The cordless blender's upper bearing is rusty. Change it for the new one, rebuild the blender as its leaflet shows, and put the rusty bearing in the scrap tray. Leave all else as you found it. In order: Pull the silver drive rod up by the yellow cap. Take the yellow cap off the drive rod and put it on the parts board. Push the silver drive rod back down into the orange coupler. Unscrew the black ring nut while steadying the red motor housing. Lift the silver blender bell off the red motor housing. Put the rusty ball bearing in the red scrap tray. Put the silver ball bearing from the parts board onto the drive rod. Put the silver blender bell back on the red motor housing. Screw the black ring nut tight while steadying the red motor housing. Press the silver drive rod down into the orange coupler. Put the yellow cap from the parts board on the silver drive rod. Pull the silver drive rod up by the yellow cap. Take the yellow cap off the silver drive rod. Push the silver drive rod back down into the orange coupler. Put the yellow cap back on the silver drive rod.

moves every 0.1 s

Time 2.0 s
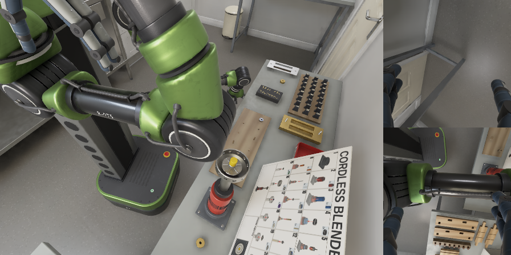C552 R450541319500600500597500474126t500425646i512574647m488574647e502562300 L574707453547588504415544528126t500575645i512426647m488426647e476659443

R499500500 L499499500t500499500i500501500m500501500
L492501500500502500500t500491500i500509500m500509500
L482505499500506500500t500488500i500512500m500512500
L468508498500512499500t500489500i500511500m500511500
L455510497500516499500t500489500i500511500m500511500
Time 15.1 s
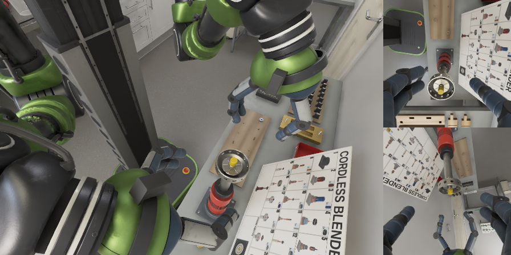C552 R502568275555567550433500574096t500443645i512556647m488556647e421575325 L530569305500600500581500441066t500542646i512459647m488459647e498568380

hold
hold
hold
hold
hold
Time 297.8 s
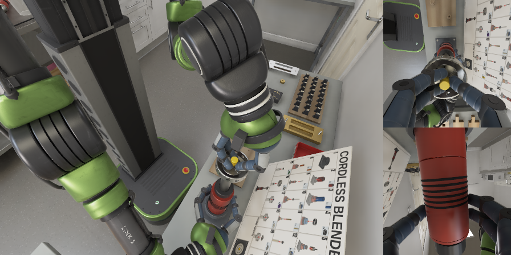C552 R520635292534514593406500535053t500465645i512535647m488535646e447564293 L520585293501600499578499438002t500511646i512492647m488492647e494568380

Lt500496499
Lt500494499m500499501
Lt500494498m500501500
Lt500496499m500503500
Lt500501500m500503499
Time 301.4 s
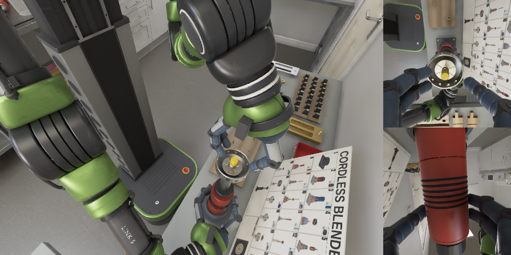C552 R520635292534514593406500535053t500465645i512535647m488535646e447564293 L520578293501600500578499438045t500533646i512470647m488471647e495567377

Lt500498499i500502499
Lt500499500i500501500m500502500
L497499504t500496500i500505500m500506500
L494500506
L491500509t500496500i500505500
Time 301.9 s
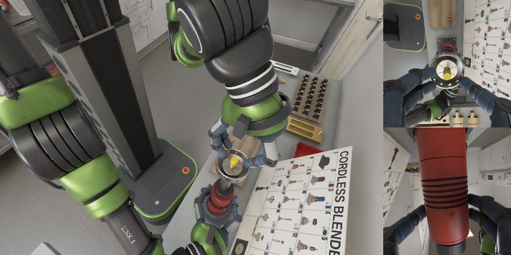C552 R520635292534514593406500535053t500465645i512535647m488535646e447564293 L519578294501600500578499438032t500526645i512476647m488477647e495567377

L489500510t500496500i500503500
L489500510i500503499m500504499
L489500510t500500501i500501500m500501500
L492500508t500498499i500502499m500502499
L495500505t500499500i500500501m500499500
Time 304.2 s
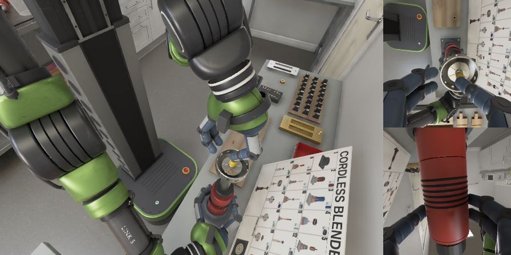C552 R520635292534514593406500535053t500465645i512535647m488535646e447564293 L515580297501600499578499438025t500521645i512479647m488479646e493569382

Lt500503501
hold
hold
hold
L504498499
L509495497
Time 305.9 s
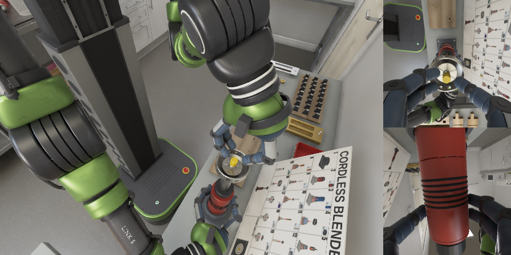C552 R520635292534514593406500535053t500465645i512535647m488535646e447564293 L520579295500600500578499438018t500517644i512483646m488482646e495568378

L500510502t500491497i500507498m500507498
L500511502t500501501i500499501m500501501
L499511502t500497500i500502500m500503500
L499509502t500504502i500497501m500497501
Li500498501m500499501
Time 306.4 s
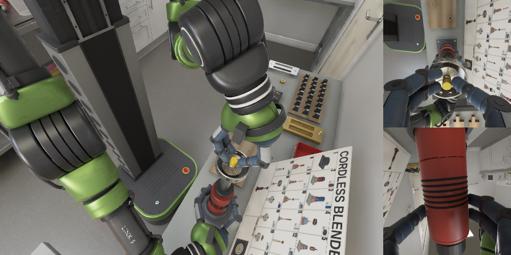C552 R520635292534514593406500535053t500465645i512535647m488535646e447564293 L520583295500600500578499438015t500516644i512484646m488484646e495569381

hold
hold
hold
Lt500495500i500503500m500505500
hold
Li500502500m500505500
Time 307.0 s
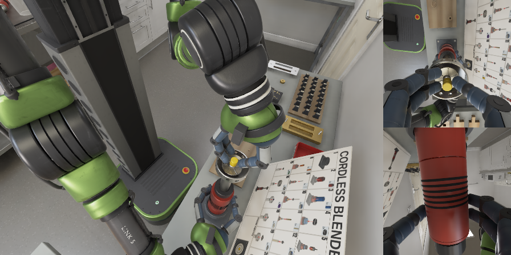C552 R520635292534514593406500535053t500465645i512535647m488535646e447564293 L520584295500600500578499438012t500515645i512485647m488486647e494569381

hold
Lt500497500m500503499
Lm500504498
Lt500496500m500505498
Lt500495500m500506498
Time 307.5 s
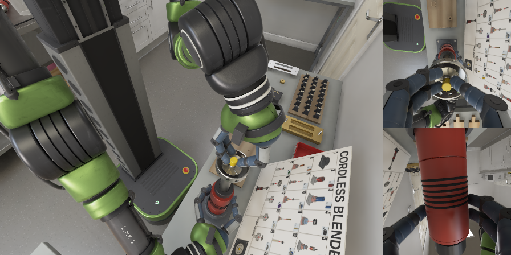C552 R520635292534514593406500535053t500465645i512535647m488535646e447564293 L520584295500600500578499438009t500513646i512485646m488488647e494569381

hold
Lm500507498
hold
hold
Rt500509499i500492499m500493499
Rt500501500i500499500m500499500
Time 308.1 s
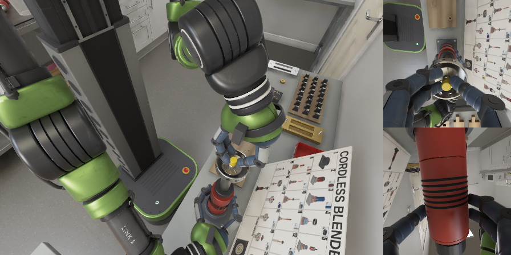C552 R520635292534514593406500535055t500464645i512536647m488536646e447564293 L520584295501600500578499438008t500512647i512485646m488488647e494569381

Rt500498500i500501500m500501500
Rt500497500i500503500m500502500
Rt500496500i500504500m500503500
Rt500492500i500508500m500508500
Rt500485500i500515500m500516500
Rt500485500i500514500m500515500
Rt500490500
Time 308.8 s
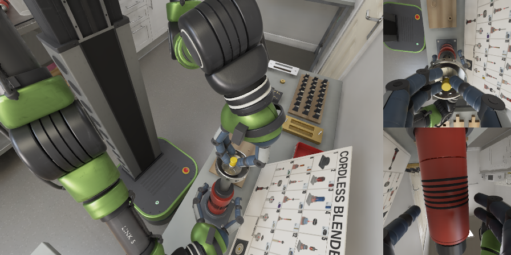C552 R520635292534514593406500535084t500449646i512550647m488550647e447564293 L520584295500600500578499438008t500512647i512485646m488488647e494569381

hold
hold
hold
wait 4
R498499499500502500500 L500497502
R494499496500506500500 L501493501
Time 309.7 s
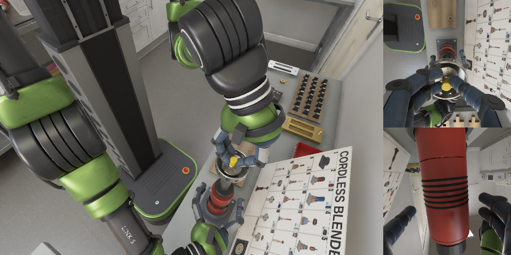C552 R520635292535514593406500535092t500445646i512554647m488554646e447564293 L520584295500600500578499438008t500512647i512485646m488488647e494569381

R490499491499511500500 L501489501
R486499487499515501500 L500485501
R481494484499518501500 L500482501
R477487483500520500500 L500481501
R472475483500522500500 L500481501
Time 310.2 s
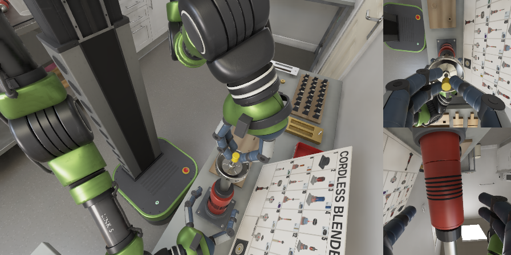C552 R514634286552515584415500552092t500445646i512554647m488554646e434571306 L521578295500600499578499438008t500512647i512485646m488488647e495568378

R468463484500524500500 L500481502
R468451486501522499500 L500481502
R473440489502518498500 L500480502
R481434491503511496500 L500481502
R490430494505505495500 L500481501
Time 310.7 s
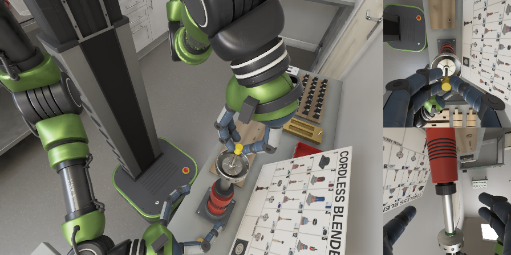C552 R504615279573514567432500574092t500445646i512554647m488554646e419575329 L521571295501600499578499438008t500512647i512485646m488488647e496566374

R497429497506500494500 L500485501
R501428498506497493500 L500490501
R507433503505495494500
R515443511504493495500
R524457520503492496500
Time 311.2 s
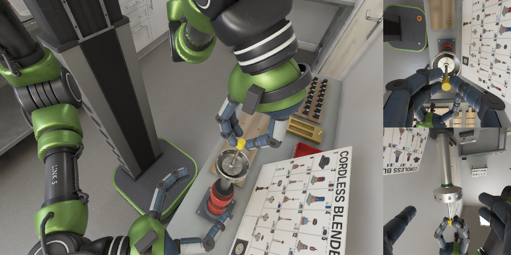C552 R505588279572504570430500572092t500445646i512554647m488554646e418575332 L521567295500600500578499438008t500512647i512485646m488488647e496565372

R530472525502491497500
R531484527501492498500
R528492526501494499500
R523496523500496500500
R519498521
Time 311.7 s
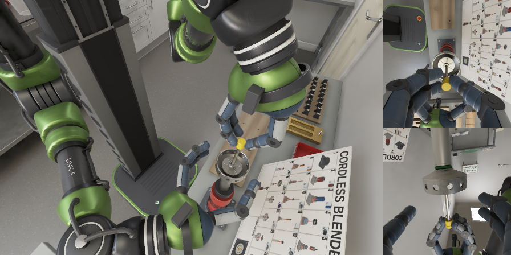C552 R516581289564501576424500564092t500445646i512554647m488554646e418575330 L521567295501600500578499438008t500512647i512485646m488488647e496565372

R513499516
hold
R503499505
hold
hold
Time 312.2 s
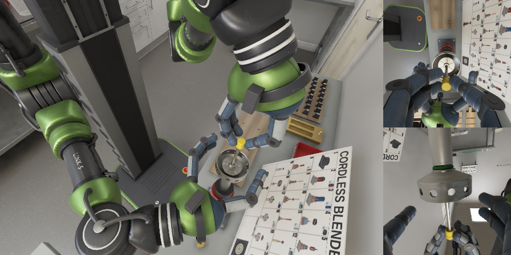C552 R519581292564501577423500564092t500445646i512554647m488554646e418575330 L521567295501600500578499438008t500512647i512485646m488488647e496565372

hold
Rt500508500i500493499m500491500
R500500502t500512500i500489499m500488500
Rt500512500i500489500m500488500
Rt500512500i500488500m500488500
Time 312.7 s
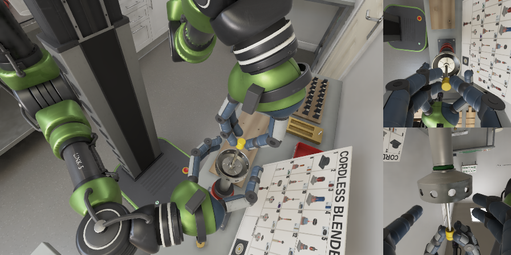C552 R519581293564501577423500564070t500456646i512544646m488543646e418575330 L521567295501600500578499438008t500512647i512485646m488488647e496565372

Rt500512500i500488500m500488500
Rt500512500i500488500m500488500
Rt500512500i500488500m500488500
Rt500512500i500488500m500488500
Rt500512500i500488500m500488500
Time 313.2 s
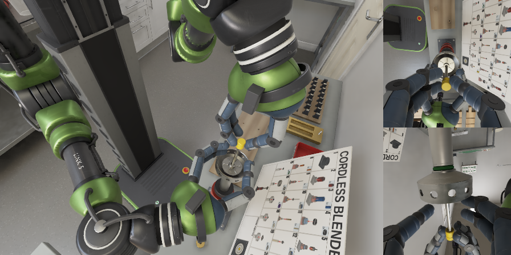C552 R519581293564501577423500564034t500474646i512526647m488525647e418575330 L521567295500600500578499438008t500512647i512485646m488488647e496565372

Rt500508500i500488500m500489500
Rt500506500i500495500m500495500
Rt500504500i500495500m500496500
Rt500505498i500498499m500497499
Rt500501500i500497500m500498500
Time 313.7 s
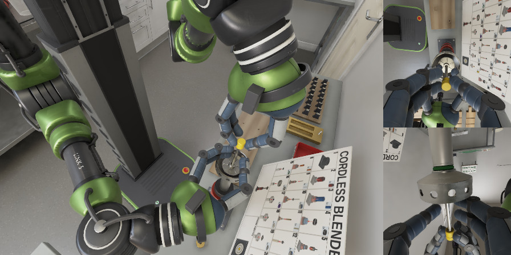C552 R519581293564501577423500564016t500484645i512517646m488517646e418575330 L521567295500600500578499438008t500512647i512485646m488488647e496565372

hold
hold
Rt500505500i500495500m500495500
hold
Rt500505500i500495500m500495500
Rt500502499i500498499m500499499
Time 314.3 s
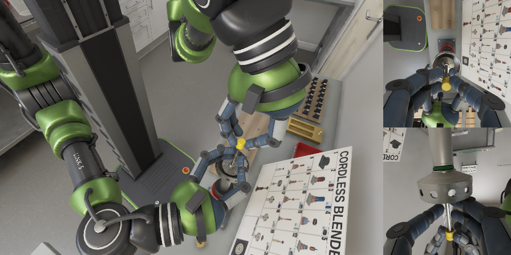C552 R519581293564501577423500564006t500488645i512511647m488512647e418575330 L521567295501600500578499438008t500512647i512485646m488488647e496565372

Rt500503499i500497499m500498499
Rt500501500i500499500m500499500
Rt500503500i500498500m500498500
hold
Rt500502499
Rt500502499i500497499m500497499
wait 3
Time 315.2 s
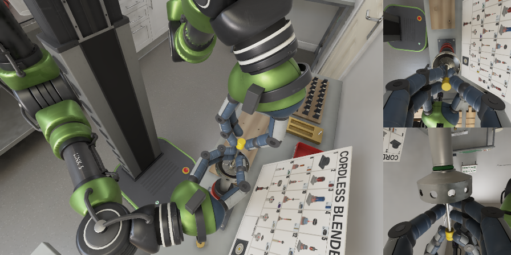C552 R519581293564501577423500564003t500490645i512510646m488510646e418575330 L521567295501600500578499438008t500512647i512485646m488488647e496565372

Rt500507497i500494498m500494498
Rt500513493i500489495m500489495
Rt500519490i500484493m500485493
Rm500485493
hold
Ri500485493
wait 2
Lt500495497m500507499
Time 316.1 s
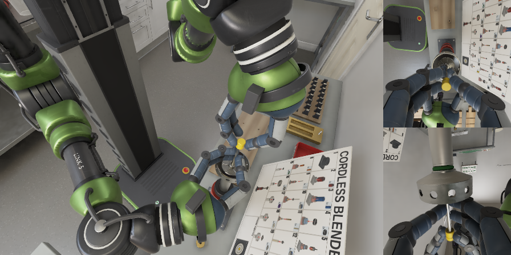C552 R519581293564501577423500564000t500492644i512509646m488509646e418575330 L521567295500600500578499438008t500512647i512485646m488488647e496565372

Lt500492496m500510498
Lt500491494m500511497
Lt500489494m500513496
Lt500488494m500515494
Lt500487495m500516493
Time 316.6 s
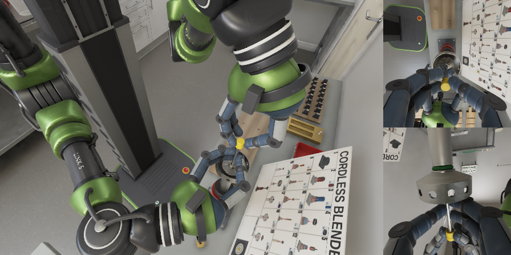C552 R519581293564501577423500564000t500492644i512509646m488509646e418575330 L521567295500600500578499438007t500510645i512485646m488488649e496565372

hold
hold
hold
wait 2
L500498501
L500497500
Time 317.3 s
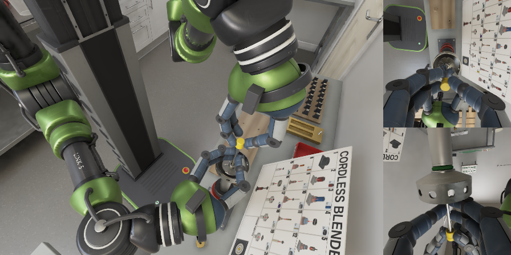C552 R519581293564501577423500564000t500492644i512509646m488509646e418575330 L521567295500600500578500438006t500510645i512485646m488487648e496565372

hold
L500496501
Rt500516492i500484492m500485493 L500496501
L500495501
hold
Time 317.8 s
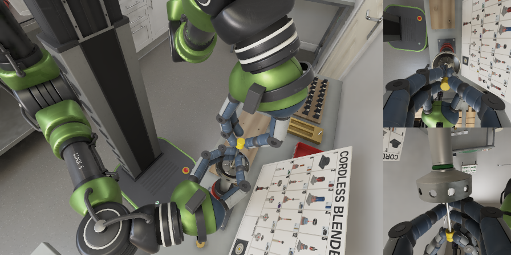C552 R519581293564501577423500564000t500492644i512509646m488509646e418575330 L521566294500600500578500438006t500509645i512485646m488487648e496565372

hold
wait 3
L499496501
hold
hold
hold
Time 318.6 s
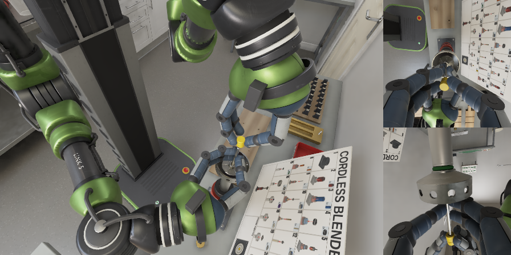C552 R519581293564501577423500564000t500492644i512509646m488509646e418575330 L521565294501600499578499438005t500508645i512485646m488487649e496564371

Lt500502501m500508497
Lt500503502
L500500502t500503502
Lt500499501
L500501503t500495499
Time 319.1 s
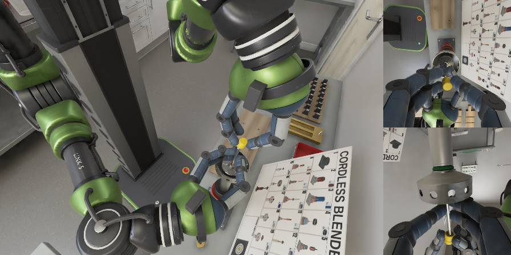C552 R519581293564501577423500564000t500492644i512509646m488509646e418575330 L521565294500600500578499438009t500513648i512485646m488489648e496564371

Lt500491497
hold
hold
L500499501
hold
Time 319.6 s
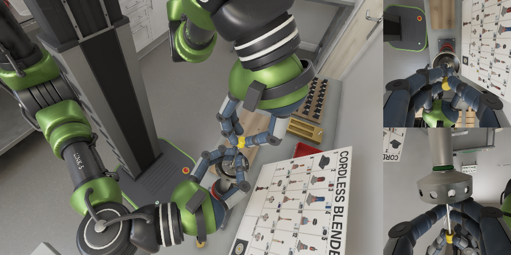C552 R519581293564501577423500564000t500492644i512509646m488509646e418575330 L521566295500600500578499438004t500508646i512485646m488489648e496564371

hold
Lt500503500m500503498
Lt500505500m500505497
Lt500505500m500506496
Lm500507496
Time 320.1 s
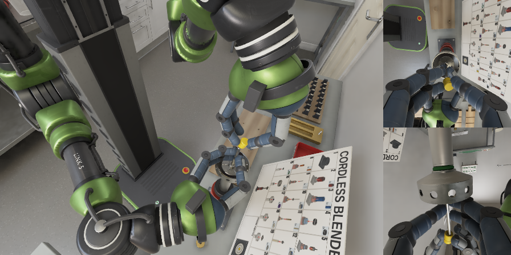C552 R519581293564501577423500564000t500492644i512509646m488509645e418575330 L521566295500600500578499438009t500514646i512485646m488491645e496564371

Lt500499499
Lt500494499m500504499
hold
hold
Lt500493499m500499502
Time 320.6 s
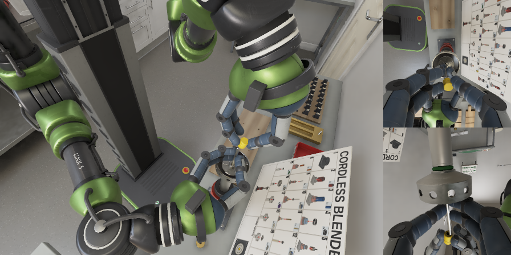C552 R519581293564501577423500564000t500492644i512509646m488509646e418575330 L521566294501600500578499438008t500513647i512485646m488490646e496564371

Lt500491498m500499503
L500500502t500488497
Lt500489496m500504500
Lm500511496
Lt500496497m500512495
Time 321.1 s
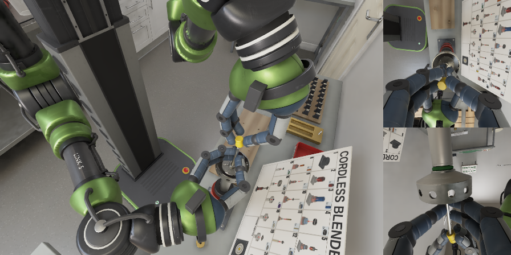C552 R519581293564501577423500564000t500492644i512509646m488509646e418575330 L521566295500600500578499438005t500506645i512485646m488484650e496564371

hold
L501500501
L501500500
L502501500
hold
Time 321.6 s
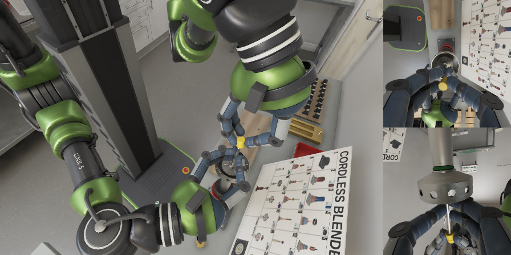C552 R519581293564501577423500564000t500492644i512509646m488509645e418575330 L521566294500600500578499438005t500508645i512485646m488485649e496564371

L501502501
L500502501
L500502502
hold
hold
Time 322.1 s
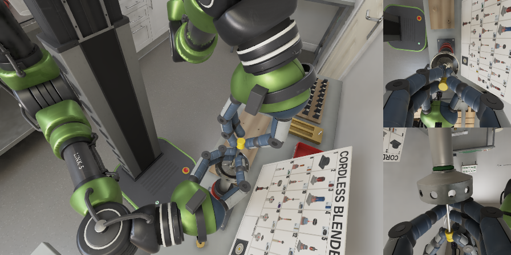C552 R519581293564501577423500564000t500492644i512509646m488508645e418575330 L521567294500600500578499438005t500507645i512485646m488485649e496565372

hold
L500500501t500501500m500505498
Lt500501500m500501500
Lt500501500i500498500m500498500
L500500501t500502500i500497500m500497500
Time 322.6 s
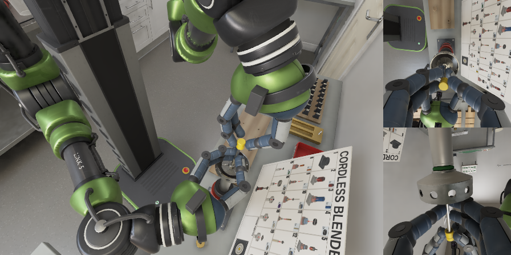C552 R519581293564501577423500564000t500492644i512509646m488509645e418575330 L521567294500600500578499438008t500509645i512484647m488483649e496565372

Lt500503500i500495500m500496500
Rt500515493m500485493 Lt500510500i500492500m500493499
Lt500511500i500493500m500494498
Li500497500m500497498
Li500501500m500500498
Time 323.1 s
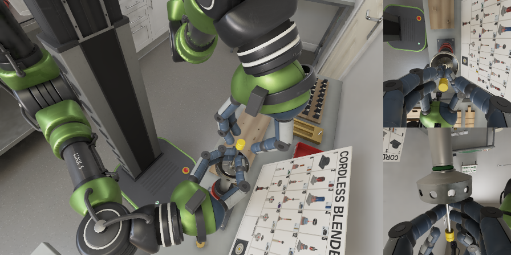C552 R519581293564501577423500564000t500492644i512509646m488508645e418575330 L521567294500600500578499438027t500521645i512477647m488477647e496565372

Lt500502500m500502499
hold
hold
L500500502
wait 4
L498499500t500498500i500502500m500502500
L496498499
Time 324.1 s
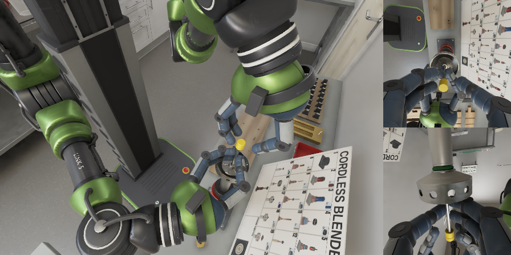C552 R519581293564501577423500564000t500492644i512509646m488508645e418575330 L521567294500600500578499438026t500522645i512479646m488479647e496565372

L495498498t500493498i500505499m500506499
L496497498t500499500i500501500m500501500
Lt500493498i500505499m500505499
Lt500501501i500501500m500500501
Lt500497499i500503499m500503499
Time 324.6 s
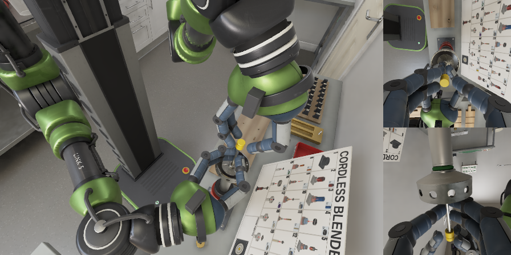C552 R519581293564501577423500564000t500492644i512509646m488508645e418575330 L520567293501600500578499438015t500516644i512484646m488484646e496564371

L499500501t500503502i500499501m500499501
Lt500502501m500499500
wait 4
Lt500495500i500506500m500505500
hold
Lt500495500i500506500
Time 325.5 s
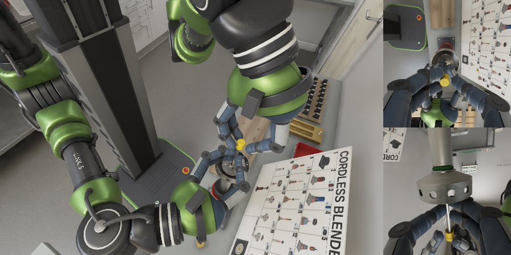C552 R519581293564501577423500564000t500492644i512508646m488508645e418575330 L520567293500600500578499438010t500514646i512487647m488486647e496564371

Lt500495500i500506500m500505500
Lt500495500i500506500m500505500
Lt500495500i500506500m500505500
Lt500498499i500502499m500501499
Lt500495497i500503498m500503498
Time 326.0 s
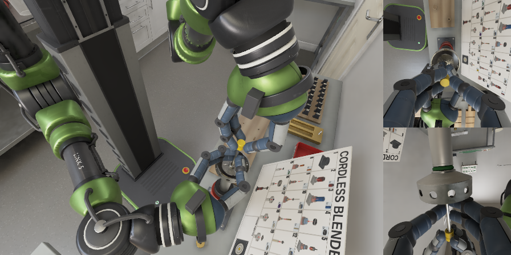C552 R519581293564501577423500564000t500492644i512509646m488508645e418575330 L520567293500600500578499438004t500511646i512491647m488489647e496564371

hold
Lt500495498i500504498m500505498
hold
hold
Ri500483491
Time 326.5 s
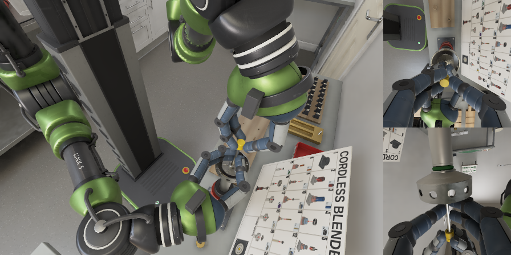C552 R519581293564501577423500564000t500492644i512508646m488508645e418575330 L520567293500600500578499438003t500510645i512491647m488489647e496564371

hold
L500498501
hold
hold
hold
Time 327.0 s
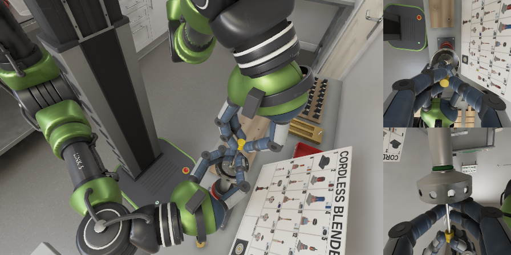C552 R519581293564501577423500564000t500491644i512508645m488508645e418575330 L520566293500600500578499438003t500510645i512491647m488489647e496564370

L500496502
L500493502
L500490501
L500487501
L499485501
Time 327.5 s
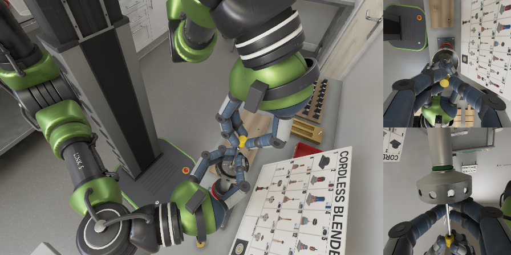C552 R519581293564501577423500564000t500491644i512508645m488508645e418575330 L520563293500600500578499438003t500510645i512492647m488489647e496563369

L499484502
L499488502
L500493502
hold
hold
hold
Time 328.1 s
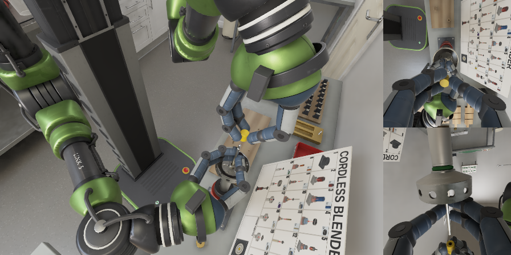C552 R519581293564501577423500564000t500491644i512508645m488508645e418575330 L520560293500600500578499438003t500510645i512492647m488489647e496562367

L506500512
L514502523
L524504539
L531508550
L535515556500499500500
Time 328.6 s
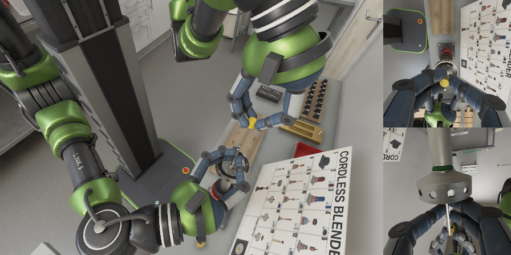C552 R519581292564501577423500564000t500491644i512508645m488508645e418575330 L526561302500600499578499438003t500510645i512492647m488489647e498565374

R500499502 L535525556
L531539550500497500500
L525551542500496500500i500503499
L518561531500495500500
L513566523500495499500m500504499
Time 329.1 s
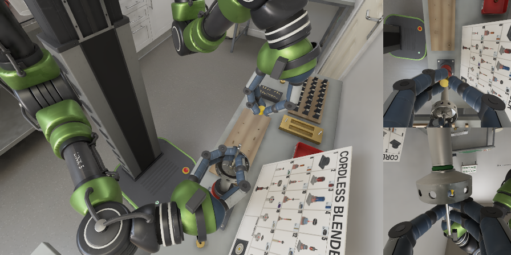C552 R519581293564501577423500564000t500491644i512508645m488508645e418575330 L538577321500600499581500441001t500510645i512493646m488490646e497573395

Ri500485493 L509570517500495499500
L508571515500494499500i500503499
L507572514500494500500
L507572514500494500500
L507572514500494500500
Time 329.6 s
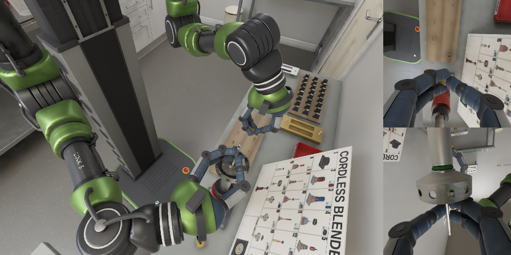C552 R519581293564501577423500564000t500491644i512508645m488508645e418575330 L541605327500600500585500448000t500507644i512495645m488493646e491575410

L508572514500494499500t500499500
L507572513499494499500
L507572513499495499500
L505569512499495500500t500499500i500501500
L499497500500500500500
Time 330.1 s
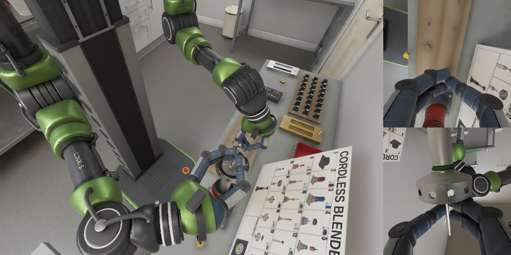C552 R519581293564501577423500564000t500491644i512508645m488508645e418575330 L545634332500600500589500454000t500506644i512496645m488494645e488575415

hold
Li500501500m500501500
hold
L499496501t500499500
Lm500501500
